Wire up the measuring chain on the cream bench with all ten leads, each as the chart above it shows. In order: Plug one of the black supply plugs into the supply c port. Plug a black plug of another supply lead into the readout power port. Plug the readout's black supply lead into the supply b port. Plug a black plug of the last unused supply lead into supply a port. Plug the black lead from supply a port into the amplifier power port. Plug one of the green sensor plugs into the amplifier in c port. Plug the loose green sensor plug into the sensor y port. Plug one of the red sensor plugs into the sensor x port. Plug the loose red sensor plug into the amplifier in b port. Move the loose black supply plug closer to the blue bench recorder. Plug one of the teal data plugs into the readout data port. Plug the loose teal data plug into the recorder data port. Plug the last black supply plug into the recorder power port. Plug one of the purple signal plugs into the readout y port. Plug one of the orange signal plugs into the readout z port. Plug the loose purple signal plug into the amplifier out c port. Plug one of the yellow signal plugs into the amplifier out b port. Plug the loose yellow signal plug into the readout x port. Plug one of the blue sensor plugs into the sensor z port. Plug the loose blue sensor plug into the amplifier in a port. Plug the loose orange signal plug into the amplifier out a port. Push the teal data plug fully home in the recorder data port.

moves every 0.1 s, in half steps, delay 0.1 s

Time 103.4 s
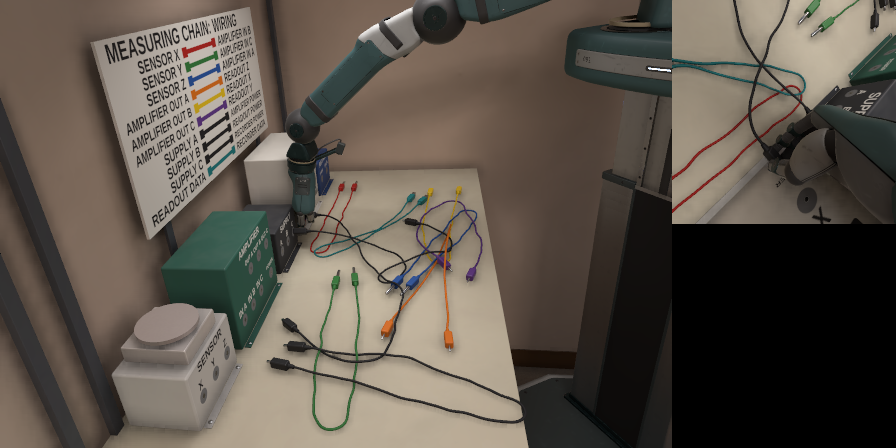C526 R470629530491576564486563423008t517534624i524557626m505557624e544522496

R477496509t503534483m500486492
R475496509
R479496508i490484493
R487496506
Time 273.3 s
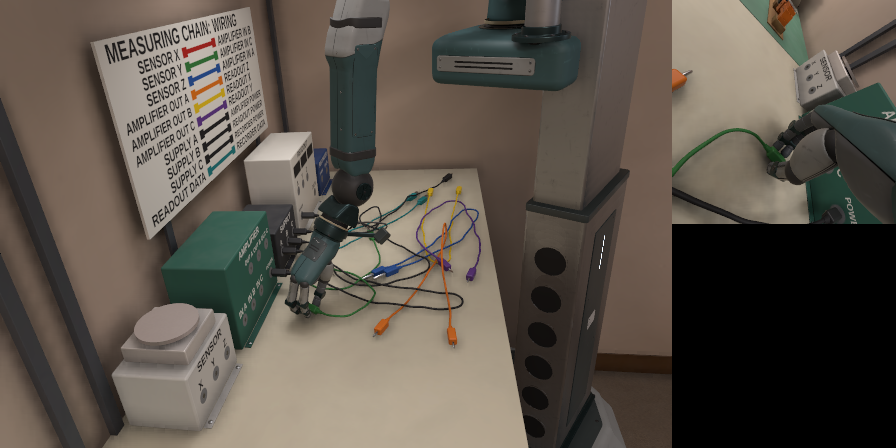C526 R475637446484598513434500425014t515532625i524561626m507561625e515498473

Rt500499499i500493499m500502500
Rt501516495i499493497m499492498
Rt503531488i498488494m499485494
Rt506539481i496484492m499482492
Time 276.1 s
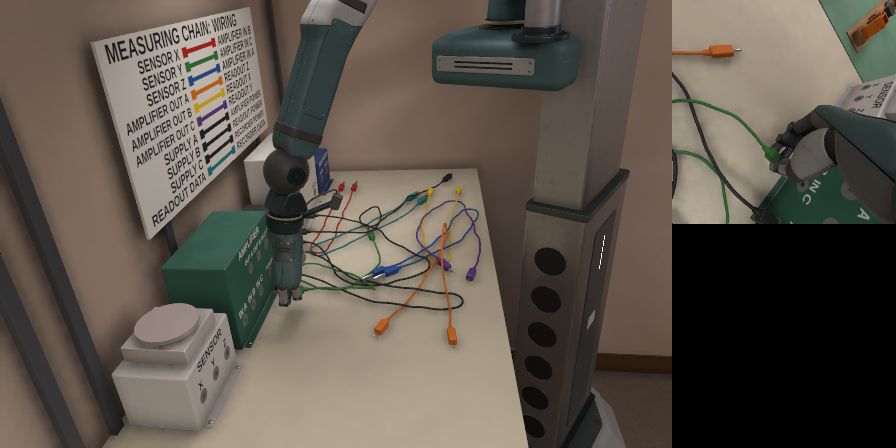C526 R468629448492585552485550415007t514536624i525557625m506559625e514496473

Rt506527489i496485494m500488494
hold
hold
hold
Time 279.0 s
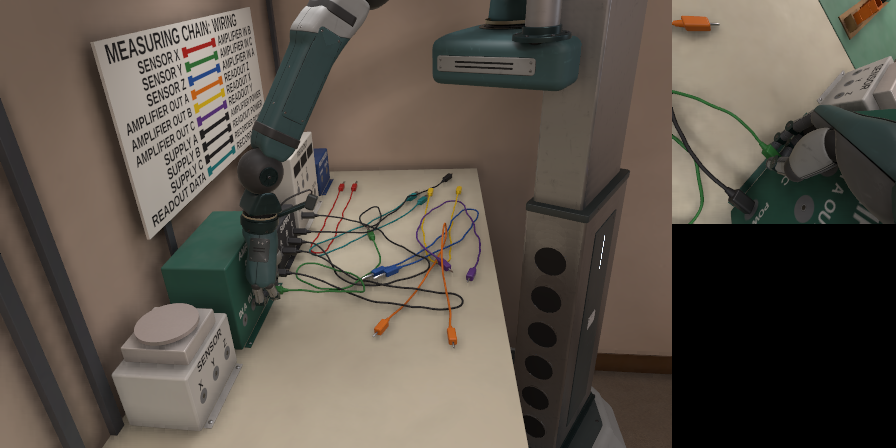C526 R457628450492585552485551415007t521536624i525559626m505559624e512503477

R476494500498500501500i496478490m501489494
R479496500
R490496501
R501498502t497536481i490480492m500493497
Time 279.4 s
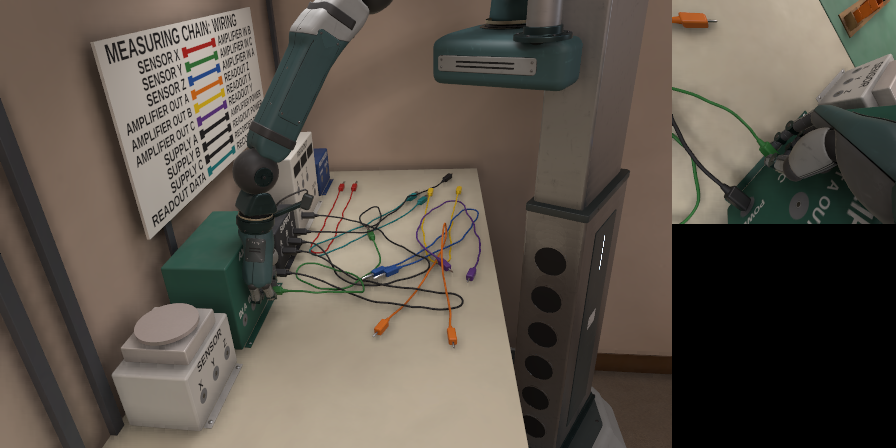C526 R456628450492585553485551415003t524537624i530558626m506550620e512503477

R503498500
R500498500i491477490m500499500
Rt498531483i495472487
hold
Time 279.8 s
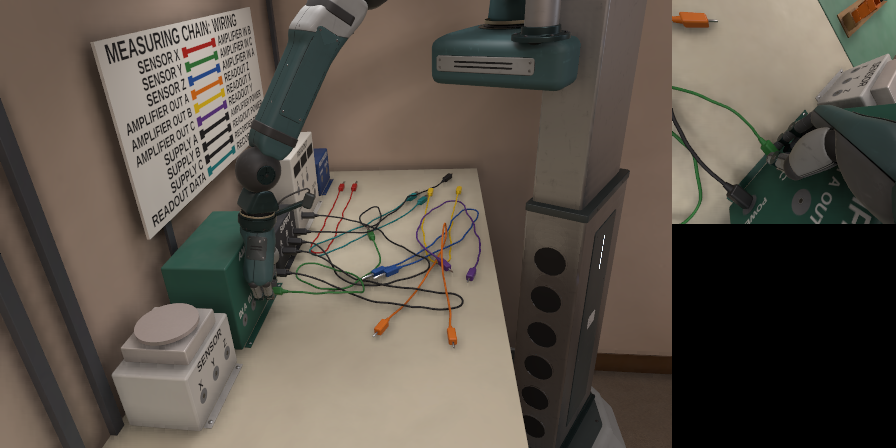C526 R456628451491585552484551415000t523541623i519563627m506545618e512502477

R497500497t498524489i501476491
Rt499509497i499492498
Rt500499500i497501500m500501500
R499500498t500498500i497503500m500504501
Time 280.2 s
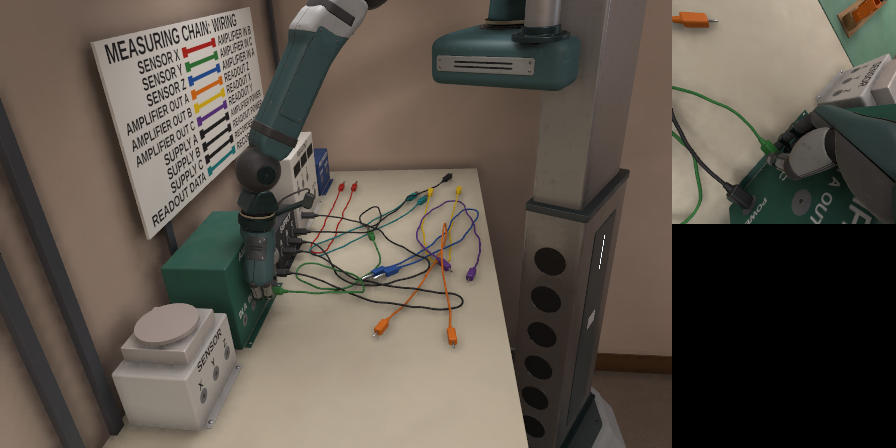C526 R456628451491585552484551415000t523539624i521563627m506545618e512502477

Rt499496500i497505500m500506501
Rt495490500i500507499m501515504
Rt493488500i502503498m501517505
Rt494492501i503500499m501517506
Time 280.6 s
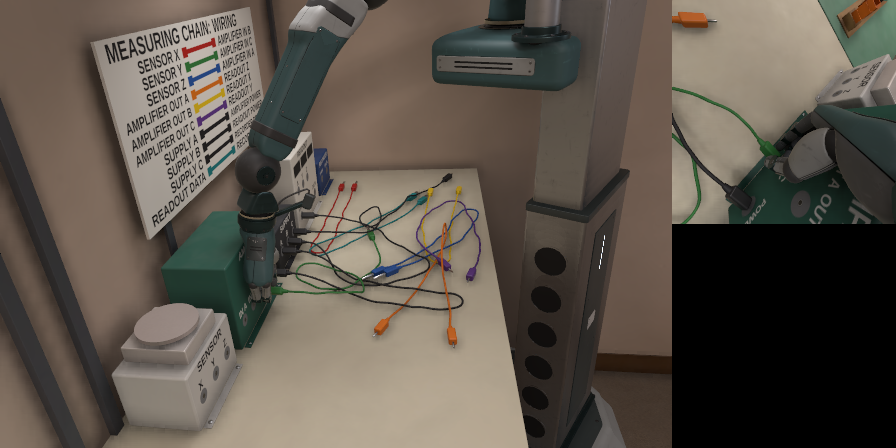C526 R456628450491585552484551415016t520531624i519569627m506555621e512502477

Rt497498500i502498499m501514504
Ri502498499m500510503
R503500500t499501500i502499500m500506502
R509504498497500503500
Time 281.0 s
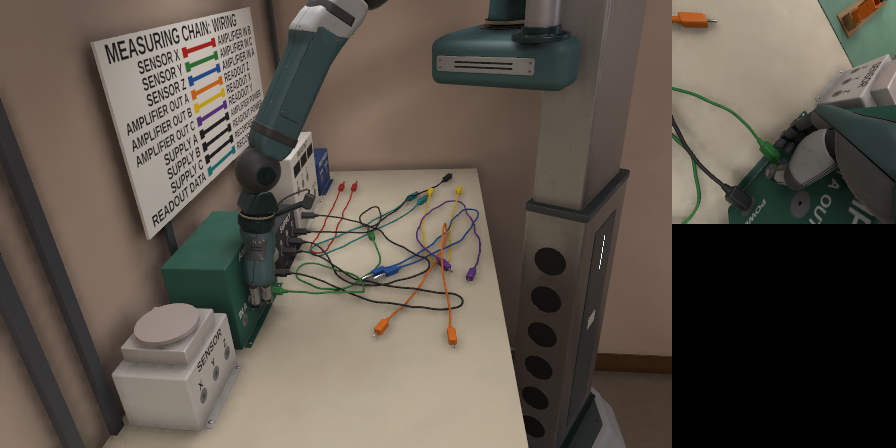C526 R456628450491585552484550415028t516527624i523567625m507572626e512502477

R517506496497500505500m500498500
R523508496495502507500i500499500m500494499
R520508496495502507500m500494499
R511504498m500496499
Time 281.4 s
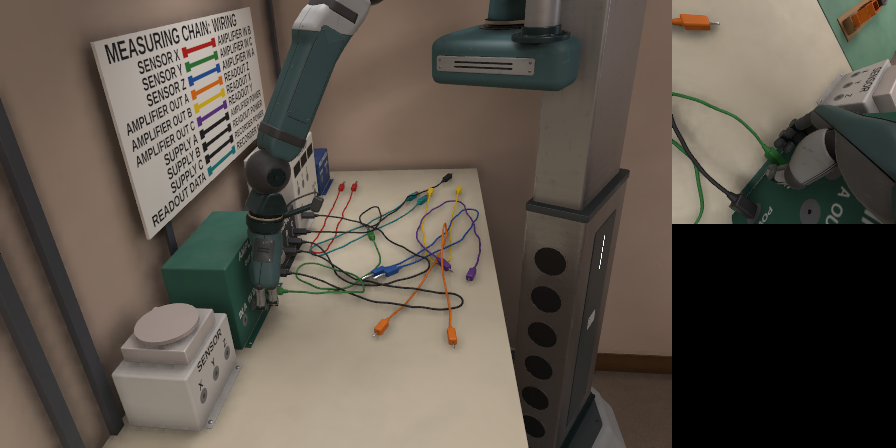C526 R459629449488586550482547414027t515527624i524567626m507570626e513499476

hold
R502500499
Rt500504500i500494500m500494500
hold
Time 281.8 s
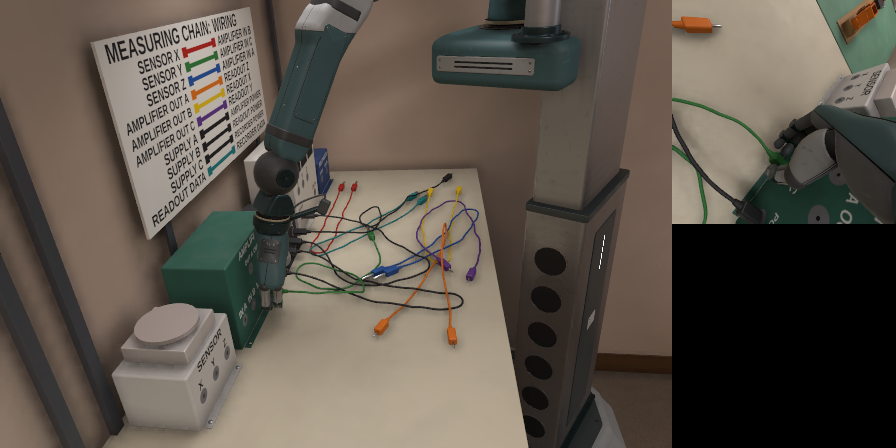C526 R460630449487586549481547413023t515528624i524565626m507566626e513499476

Rt500504500i500494500m500494500
Rt500499500i500494500m500494500
Ri500494500m500494500
Ri500494500m500494500
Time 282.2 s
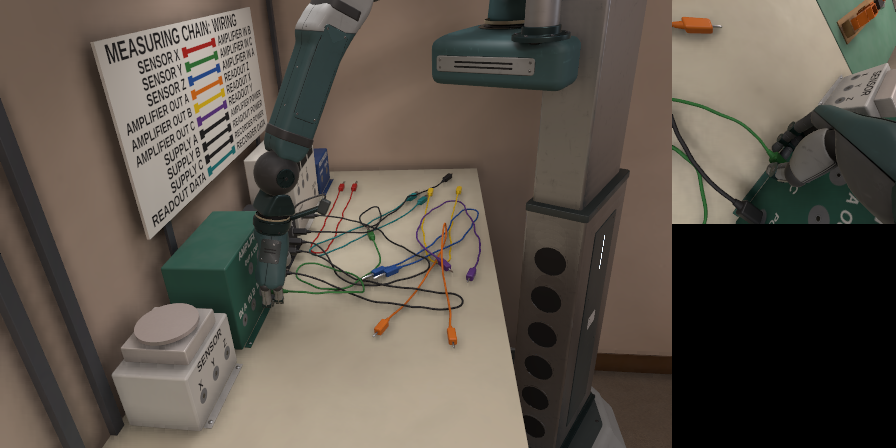C526 R460630449487586549481547413014t515529624i524557626m507558626e513499476

Ri500493499m500499499
Rt500509498i499496498m499496498
Rt502524492i498491495m499490494
Rt504536484i496485492m498484491
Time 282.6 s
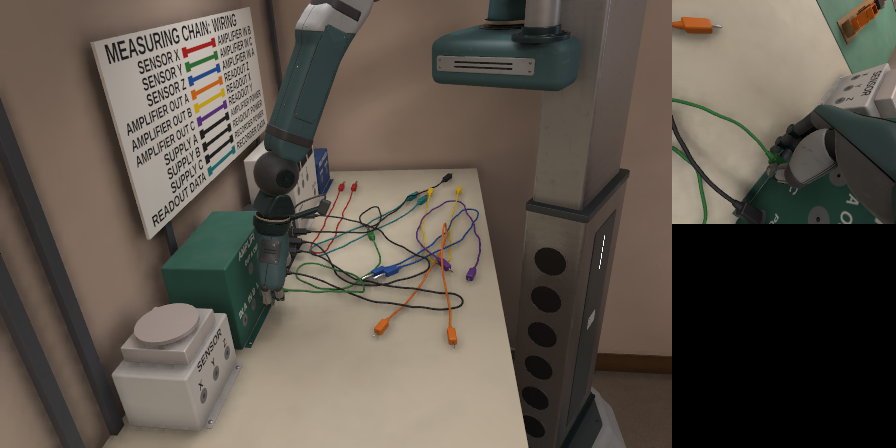C526 R460630449488586549481547414009t515530624i524554625m506555625e513499476

Rt505537483i496483491m498483490
Ri496482492m497483491
hold
hold
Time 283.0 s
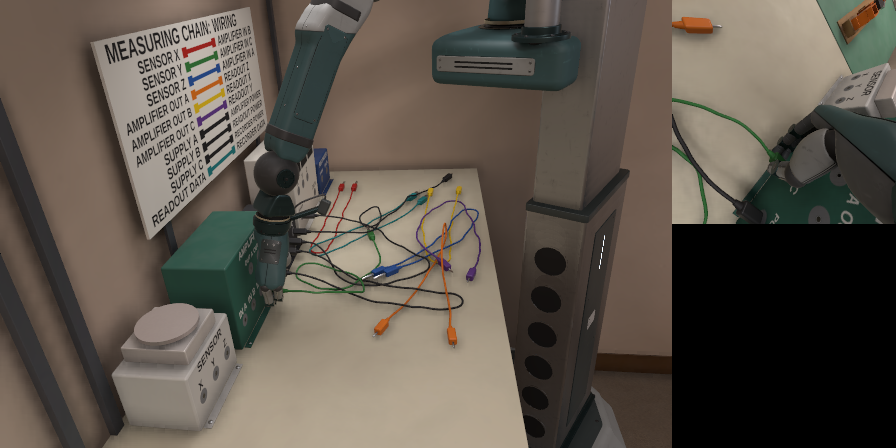C526 R461630449488586549481547414008t515532624i520554625m508555625e513499475

Ri500481491
hold
R496498501503498497500
R493498501503496495500
R487498501503498497500
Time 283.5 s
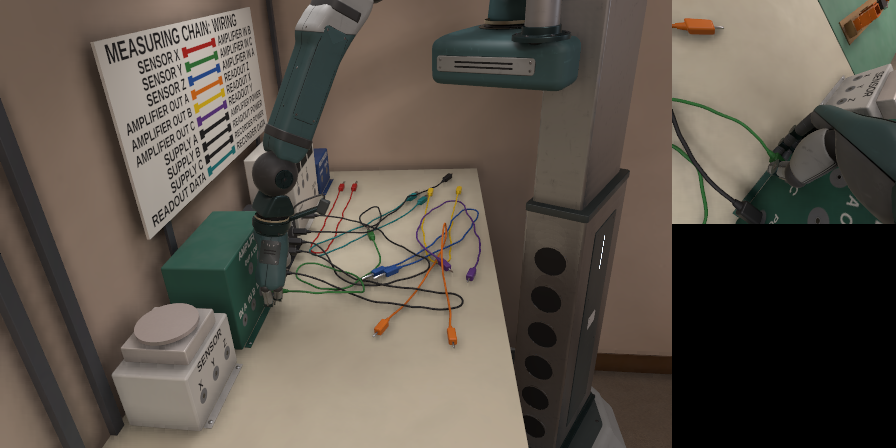C526 R460630449489586551484549414008t515531624i519554625m507554625e513500475

R481496503
R479496503500500500500t503536483i500481491
R474496501
R472496501
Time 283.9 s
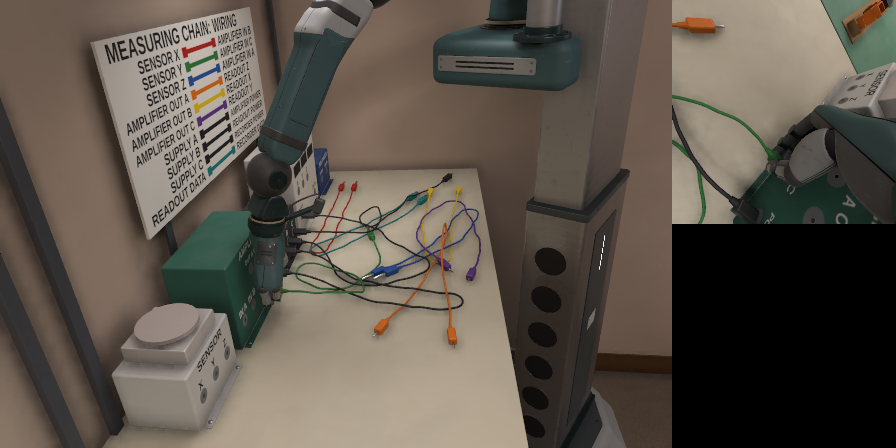C526 R459630449490585552485550415008t520531624i523554625m507554625e513502476

R472496501
R479496500t500536483i496482492
hold
R497496500
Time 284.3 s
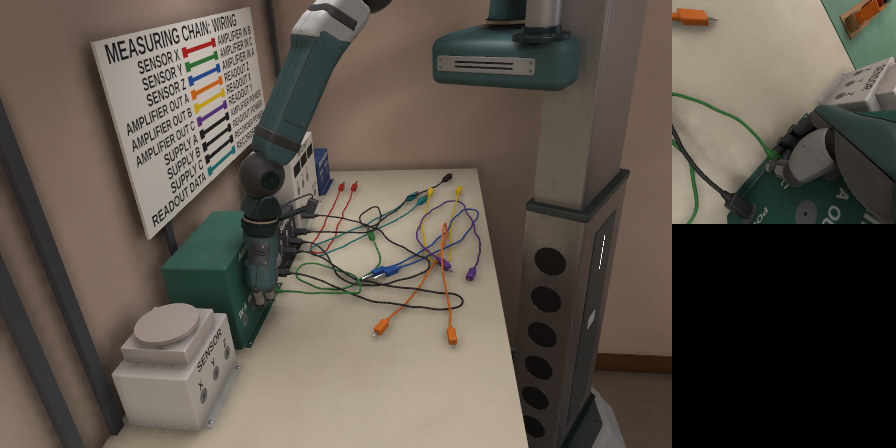C526 R457630449490585552485550415007t520531624i517554625m507554625e512503477

R507496499i502481491
R507496499
R506498500
R506498500
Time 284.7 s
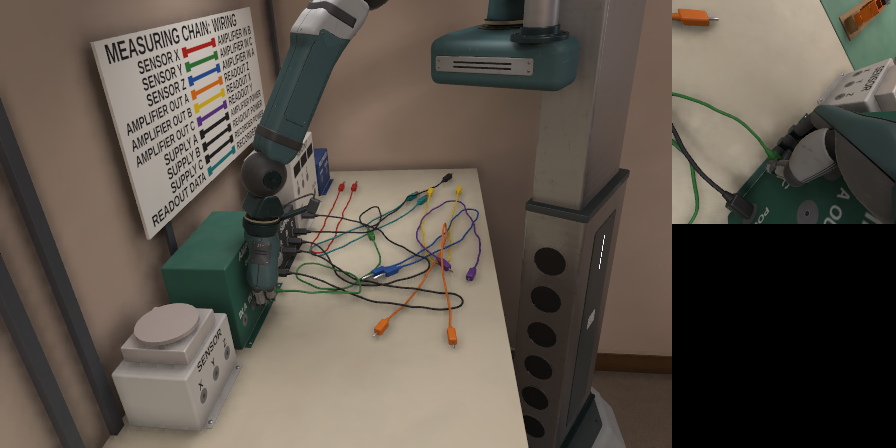C526 R457630449489585551484549414008t518531624i522554625m507554625e512502476

hold
R504498499t501528490i498486494m498487493
R503500497500500500500t500510497i500495498m499495498
R499500498t500499500i500501500m500501500
R497498497498500501500t500498499i500503500m501503500
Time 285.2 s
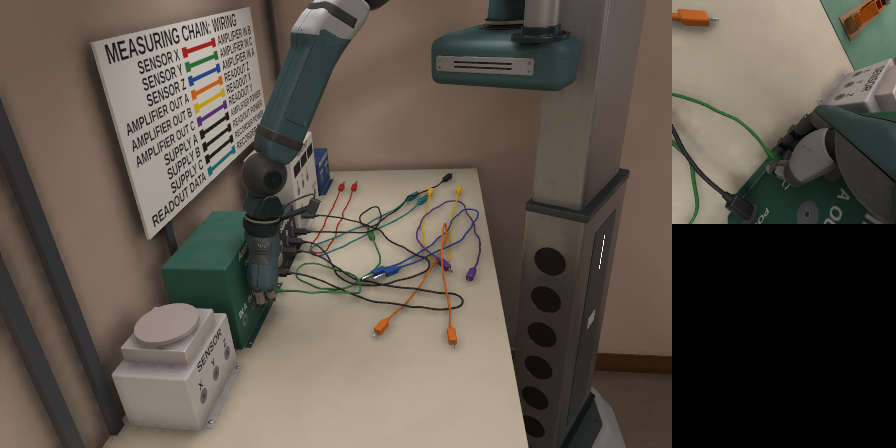C526 R457630449489585551484549414009t518530624i522554626m507554625e512502476

Rt500496499i500505500m501505500
Rt498495500i500512500m500511500
Rt497496500i501509500m499509500
Rt497500500i501506500
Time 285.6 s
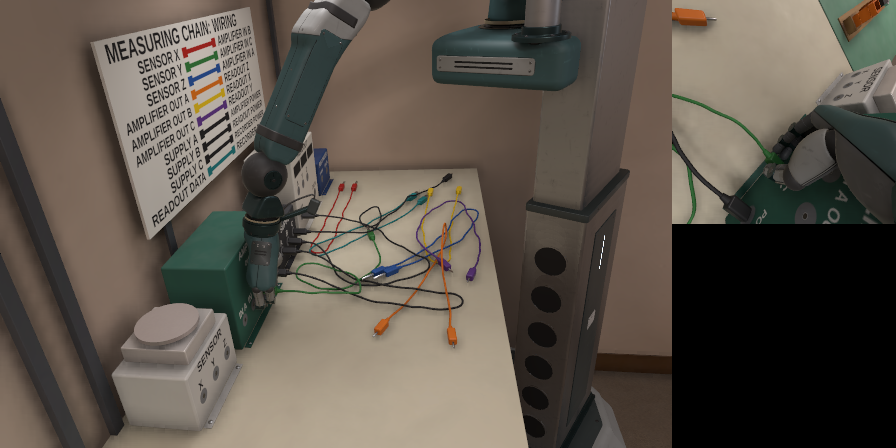C526 R457630449488585551484549414023t518524624i522563625m507563625e512502476

Rt498504500i502501500
R503498500
R509490495500498500500i501500500
R516478488500496500500t500499500i500503500m500502500
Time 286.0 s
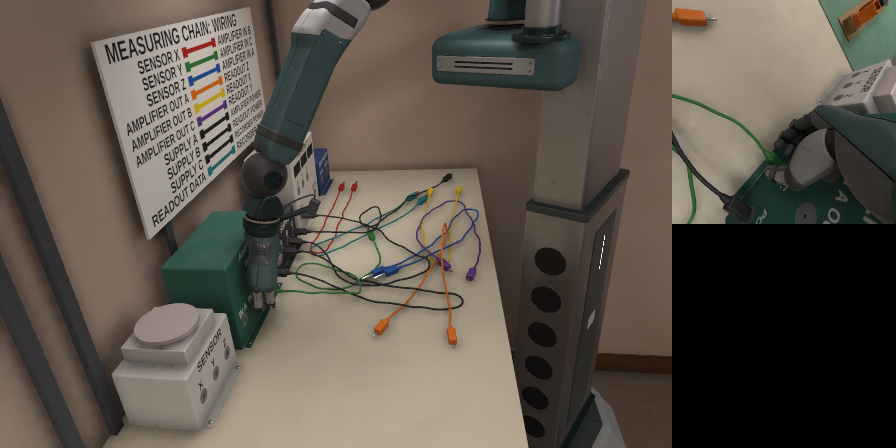C526 R457629449488585551484549414024t515527624i524565625m507566625e513501476

R531466484500496500500
R544456480500496500500
R555456487497500503500
R562464499491508505500
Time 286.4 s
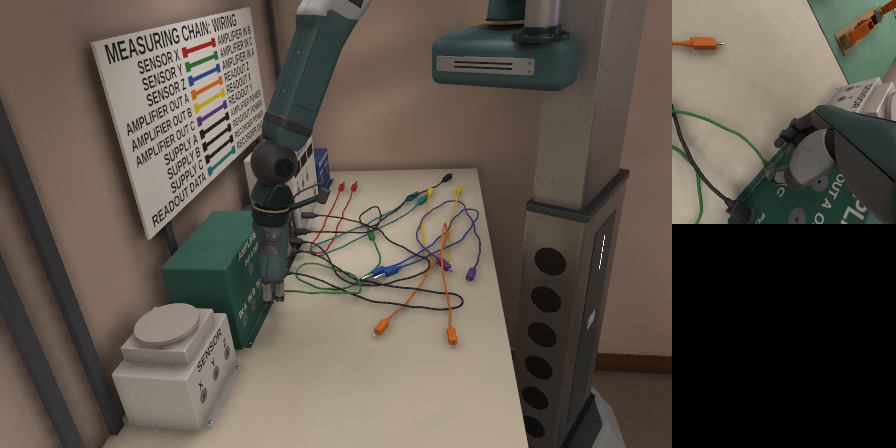C526 R465621445486586549487548413027t515526624i524568625m507568625e516488473

R562478513485522507500
R556490525481532509500
R547502536477540510500
R537510542474544512500
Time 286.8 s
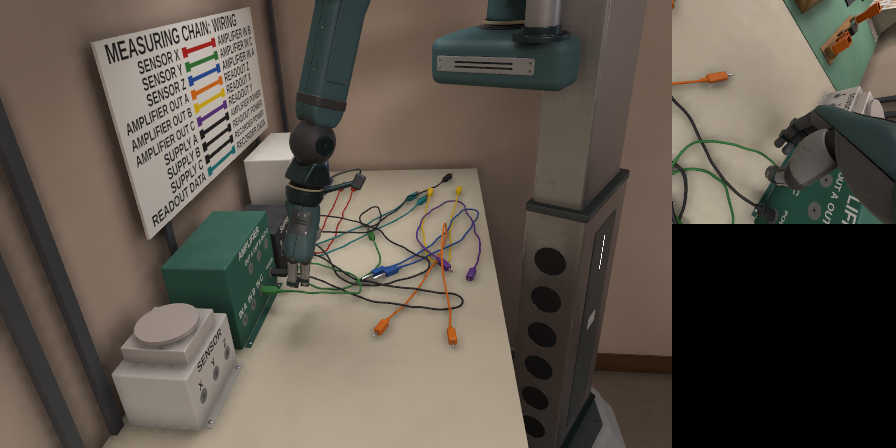C526 R477617448488590541467536412028t515525624i524568625m507568625e519478474

R525512544472544511500
R517514546471544509500
R510516545473542508500
R504516541475538508500
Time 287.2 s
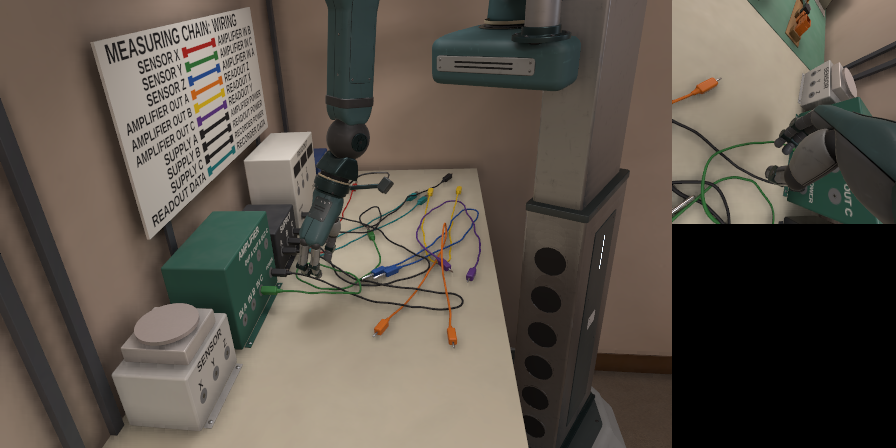C526 R483620457492597524437514424028t515525624i524568625m507568625e516479478

R502512536478532508500
R501510528484524506500
R500506516491512502500
hold
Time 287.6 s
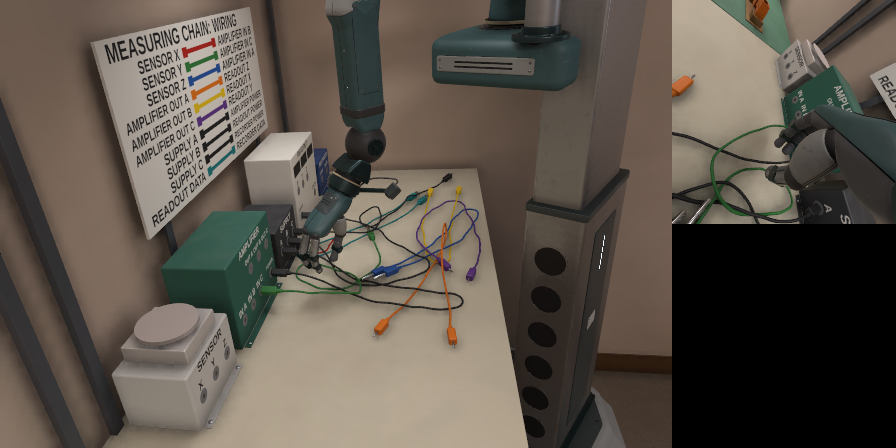C526 R483623463491599511422500438028t515525624i524568625m507568625e513483481

hold
R500500503500500500500
B500500501
B500500506
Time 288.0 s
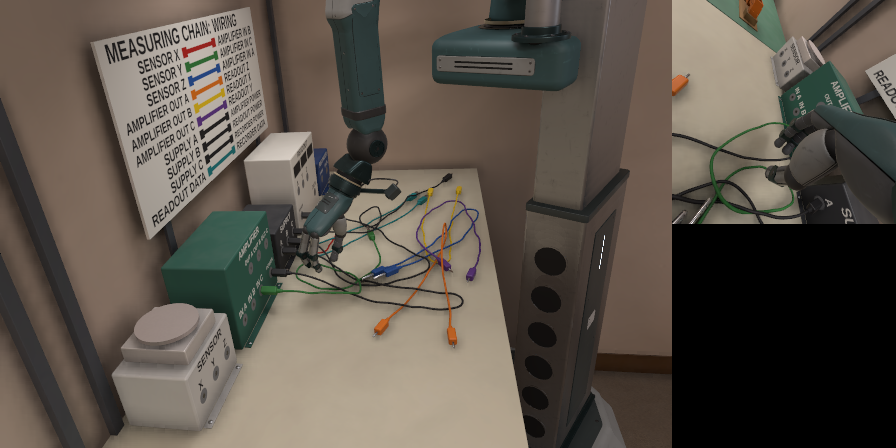C526 R483623463491599511421500438028t515525624i524568625m507568625e513483481

B500500514
B500500515
B498500508
B490500501
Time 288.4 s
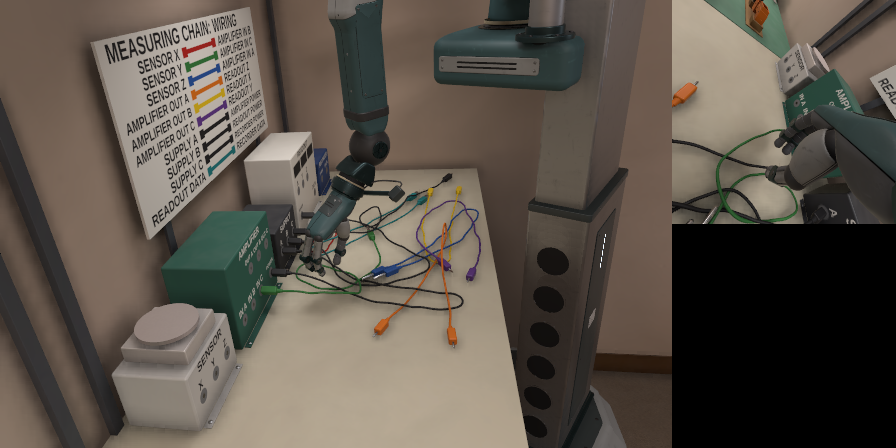C526 R485623459491599510423500436028t515525624i524568625m507568625e514483478

B477500499
B463500499
B452500500
B445500500
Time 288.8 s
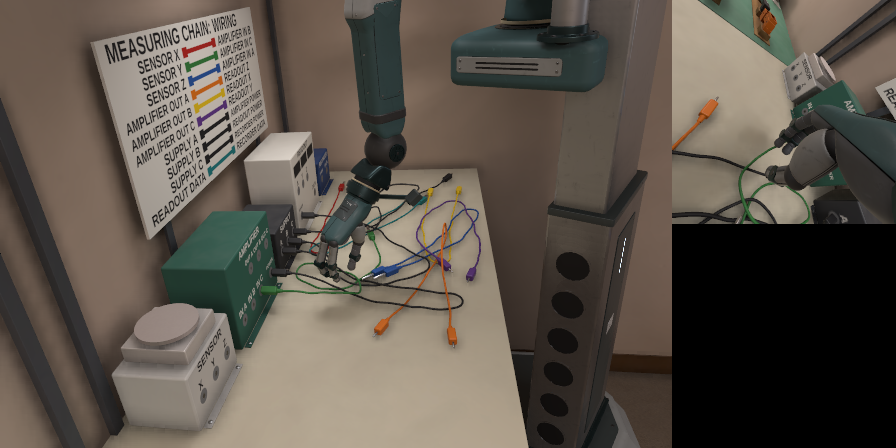C526 R496623450491599510423500436028t515525624i524568625m507568625e525483469

B441500501
B440500501
B442500500
B449500500
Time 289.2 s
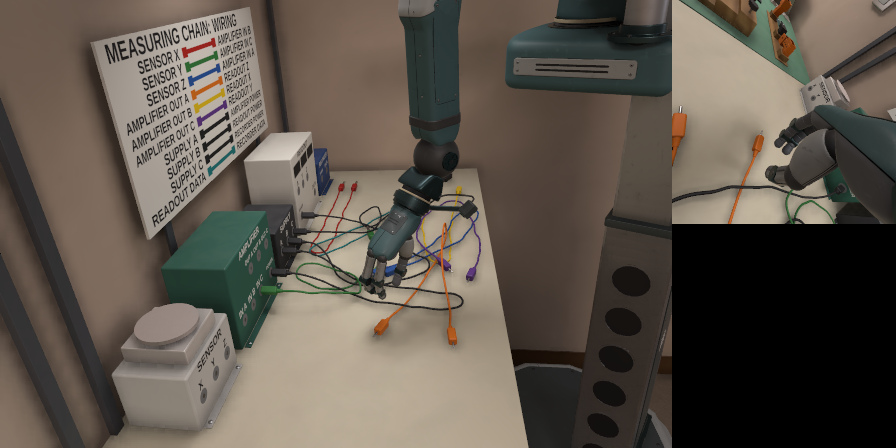C526 R514623436491599510423500436028t515525624i524568625m507568625e540483456

R498500501 B459500500
B471500500
B484500500
B495500503
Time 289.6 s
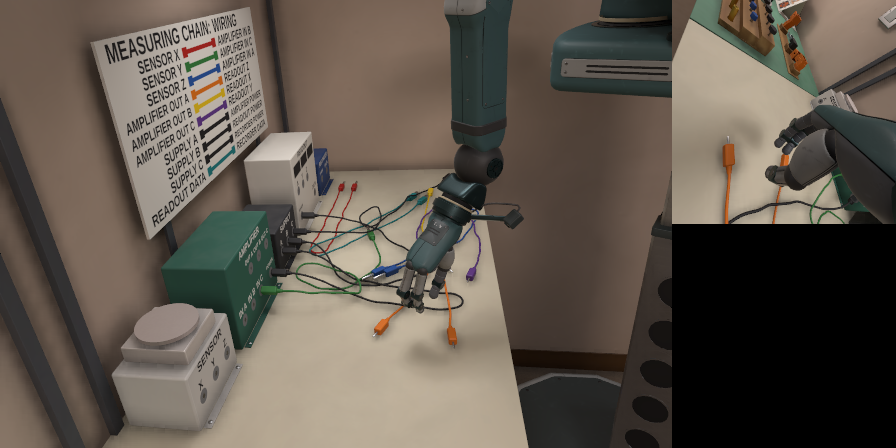C526 R527623425491599511424500436028t515525624i524568625m507568625e556483444

B500500509
B501500518
B500500528
B500500538
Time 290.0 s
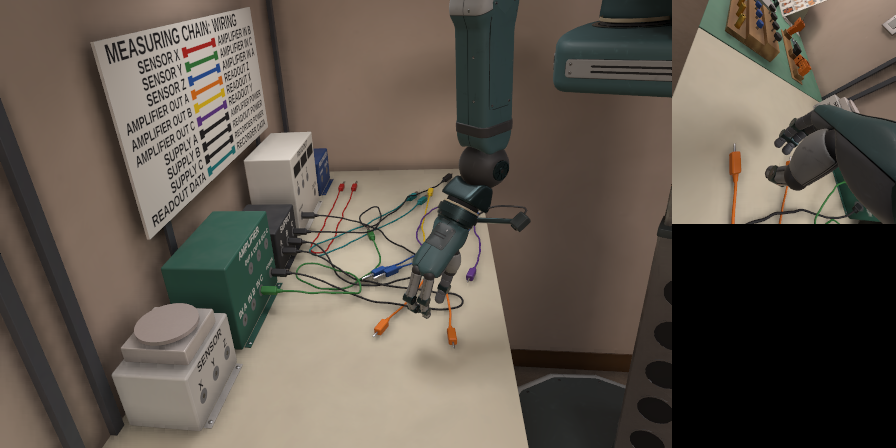C526 R530623419490599510427500432028t515525624i524568625m507568625e558483440

R502500499 B500500546
B500500553
B500500560
B500500566
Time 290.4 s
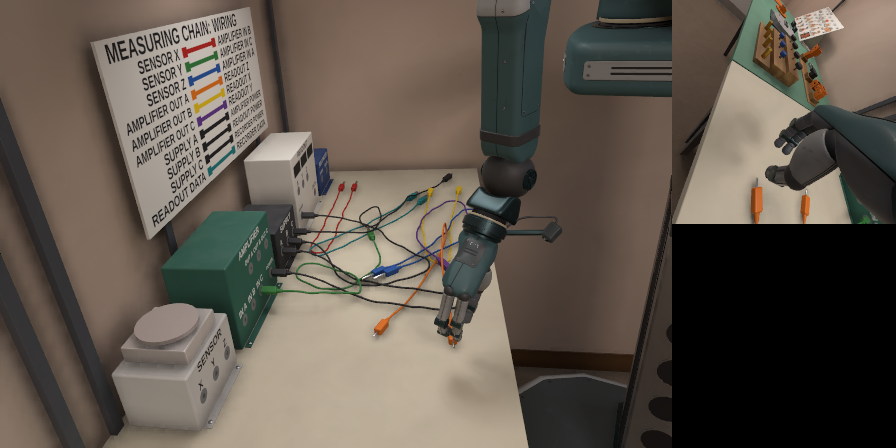C526 R540623403489599508439500421028t515525624i524568625m507568625e564483427

B500500572
R500500500 B500500576
B500500578
R502500499 B500500579
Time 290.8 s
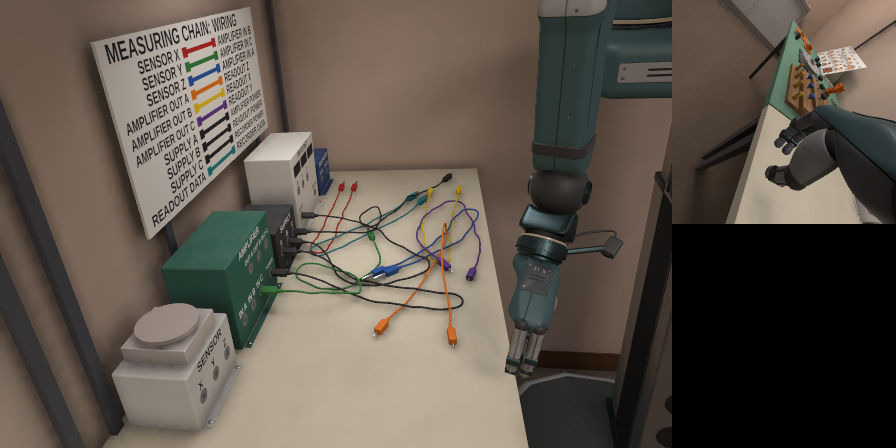C526 R559623382488599506458500409028t515525624i524568625m507568625e577483411

B500500580
B500500580
B500500578
B500500575
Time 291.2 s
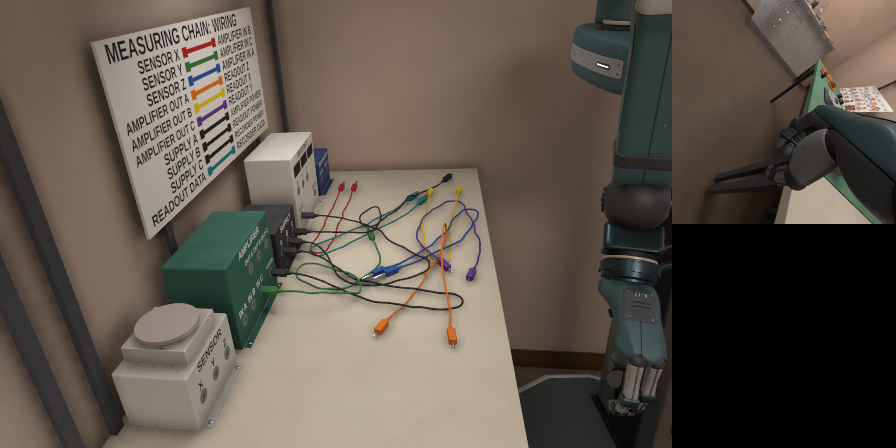C526 R584623365487599502481500402028t515525624i524568625m507568625e595483398

B500500571
B500500566
B500500559
B500500552
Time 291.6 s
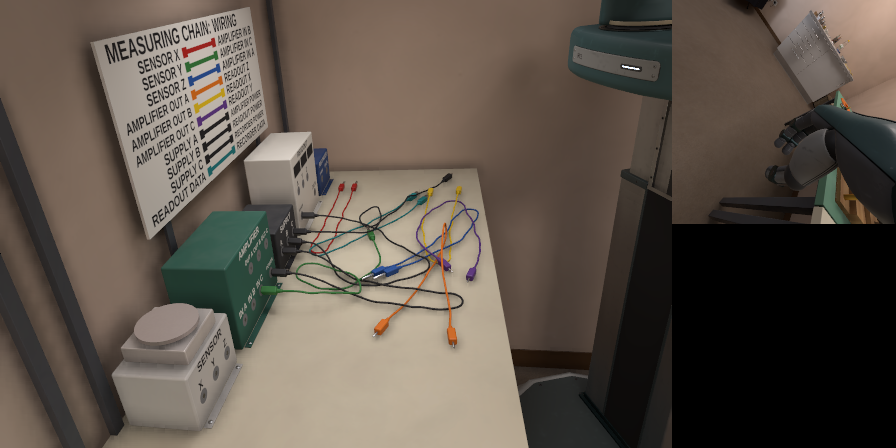C526 R608623356486599500502500400028t515525624i524568625m507568625e611483391

B500500544
R498498500 B500500536
B500500527
R499500502 B500500517
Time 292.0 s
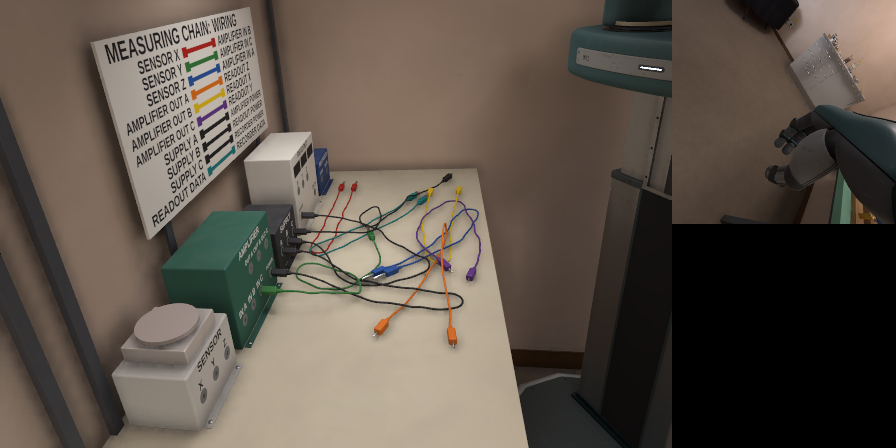C526 R621623353486599498513500401028t515525624i524568625m507568625e621483388

R497500501 B500500508
R497500501
hold
hold
R483498524500504500500
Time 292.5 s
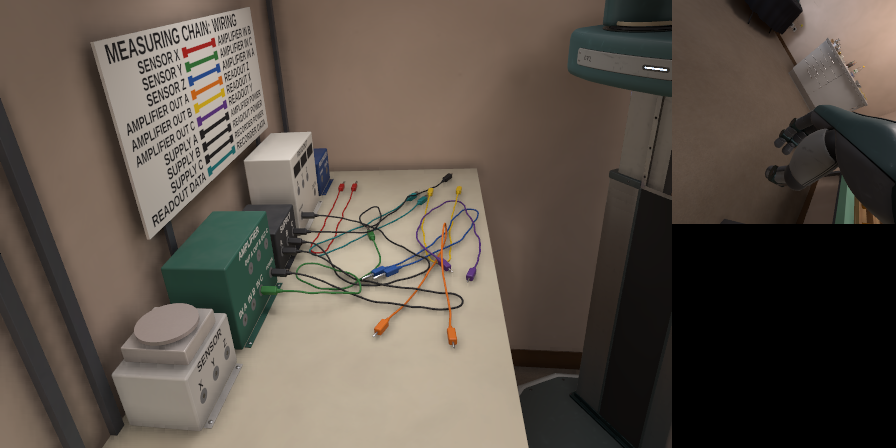C526 R623623353486599498514500401028t515525624i524568625m507568625e622483388

R466494550500510500500i500499500
R449490573500514500500
R435490590500520500500
R430490599500524500500
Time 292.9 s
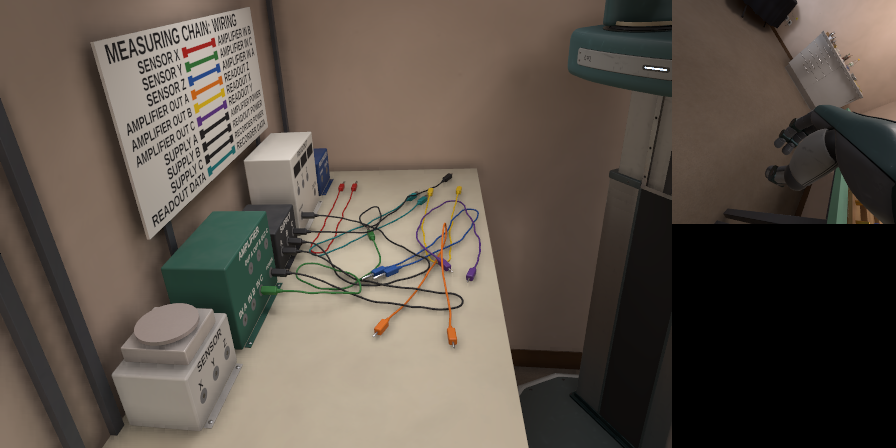C526 R614622366486599499506500400027t515526624i524568625m507568625e613481389

R426490604500526500500
R423490607500530500500
R421490606502534501500
R421492606502536501500
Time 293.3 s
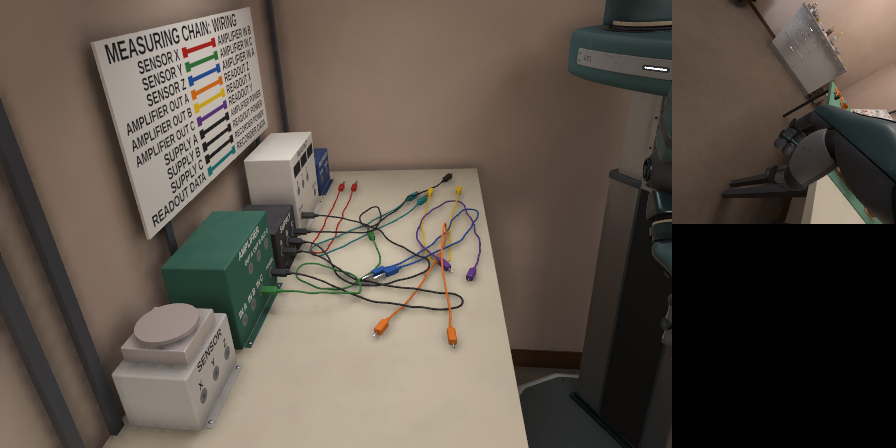C526 R599619388487599502484499401027t515526624i524568625m507568625e596482393

R422494609502540501500
R420496610500544500500
R418498609499548502500
R417500607501550503500
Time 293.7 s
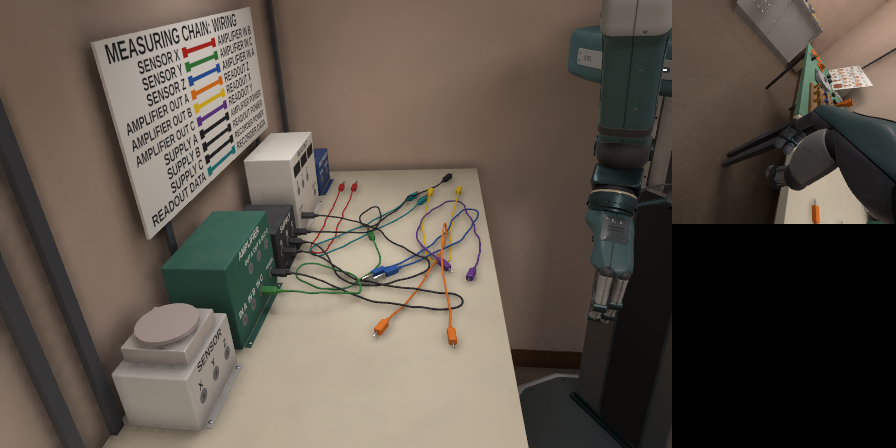C526 R583618411488599506454500411027t515526624i524568625m507568625e571487406

R417500607502552501500
R420502610502554501500
R424502616502554501500
R424500616502552501500
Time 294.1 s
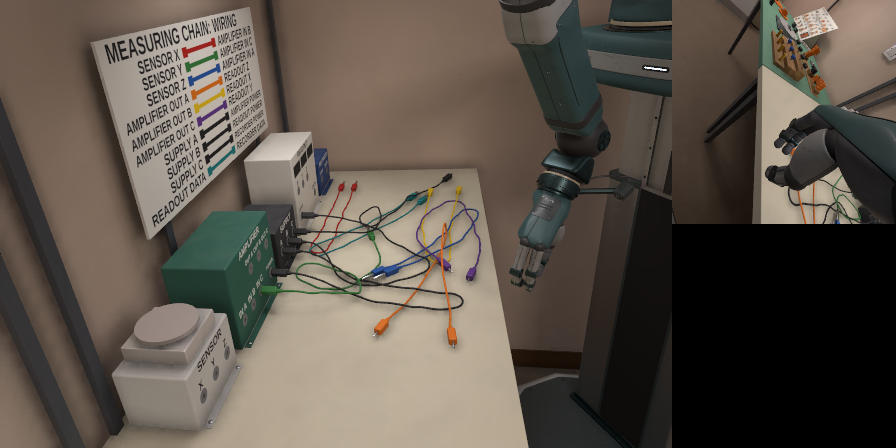C526 R566618434492599510423500436027t515526624i524568625m507568625e550488432

R421500612502550501500
R421502612502548501500
R423502613502546501500
R424504611502542501500
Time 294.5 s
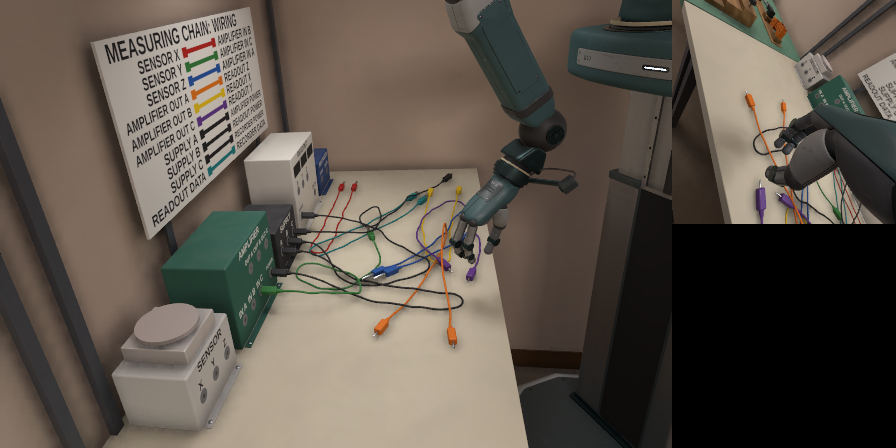C526 R550618457496599513405500468027t515526624i524568625m507568625e543484462

R424506609502536501500
R427508608502532501500
R427510606502530501500
R427510606502526501500
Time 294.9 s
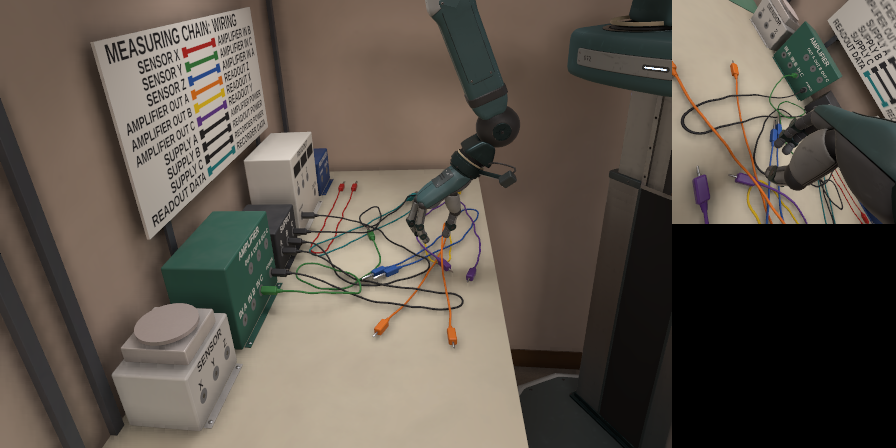C526 R534620480500599513400500495027t515526624i524568625m507568625e544481483

R430510605502524501500
R431510603502522501500
R434512598502520501500
R445518585502516501500
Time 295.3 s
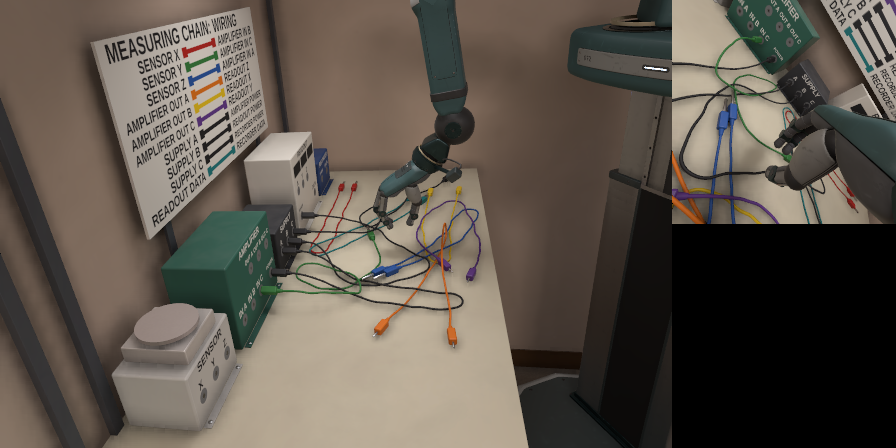C526 R519622502502599514401500512027t515526624i524568625m507568625e547482496

R458526568502512501500
R473530541
R486528523500504500500
R495518509
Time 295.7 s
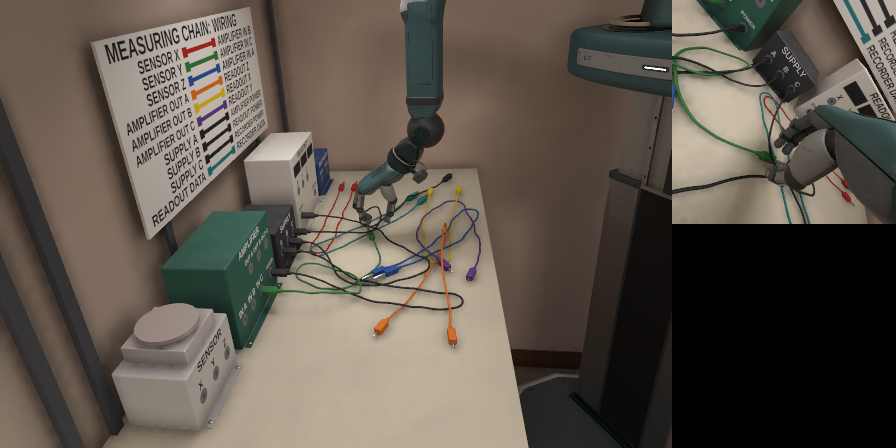C526 R511628514503599513402501519027t515526624i524568625m507568625e547488502

hold
hold
hold
R496502486502496501500t500499500i500501500m500501500
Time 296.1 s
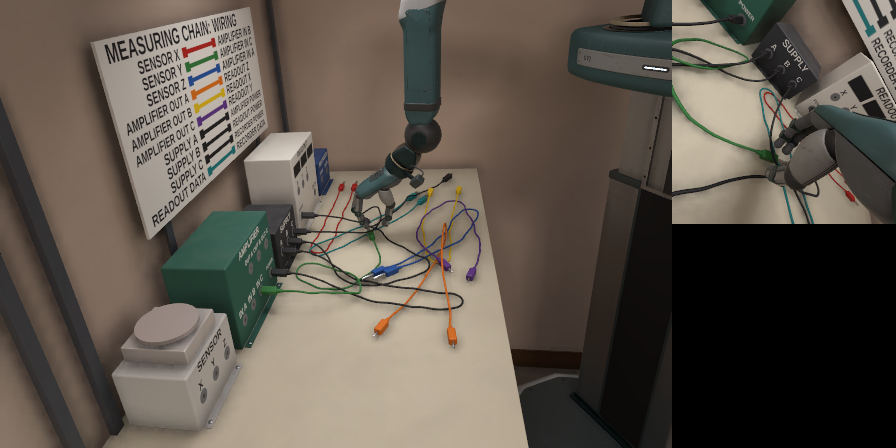C526 R511630515503599513402500520027t515526624i524568625m507568625e547489502

R493506472502492501500
R491512465502492501500i500501500
R491518465500492500500
R495526477500494500500
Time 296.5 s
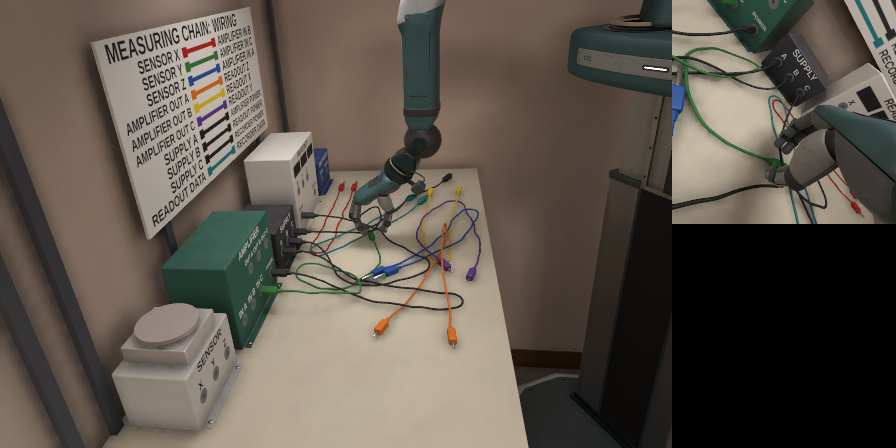C526 R509632508502599514401500514029t515525624i524569625m507569625e545492498

R496528492
R497522508499502502500
R498514518500504500500
R497508527500506500500
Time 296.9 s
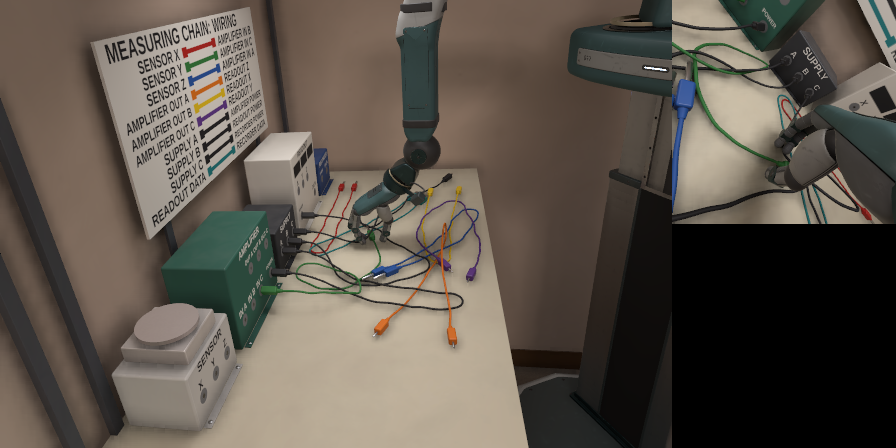C526 R508637509502599514401500515029t515525624i524569625m507569625e545497498

R496502530500506500500m500500501
R495502528500506500500
R496504524500504500500
R499502515
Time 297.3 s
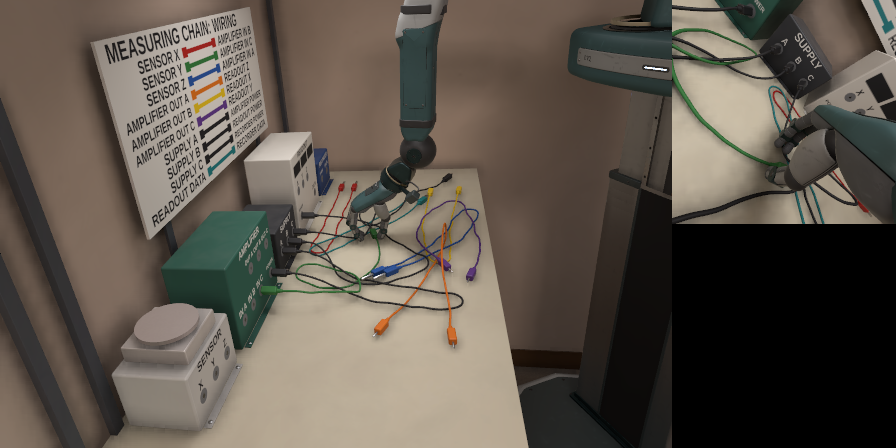C526 R507637515502599514402499518029t515525624i524568625m507569626e546498501

R502502507500502500500i500501500
hold
Rt500504500i500496500m500494500
hold
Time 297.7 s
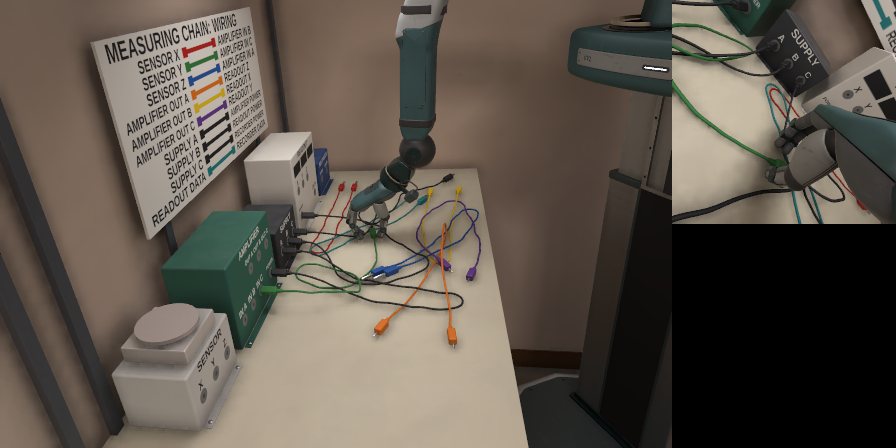C526 R507637515502599514402499519029t515525624i524568625m507569626e546498502

Rt500504500i500495500m500494499
Rt500504500i500495500m500493499
Rt500504500i500495500
Rt500504500i500495500m500495500
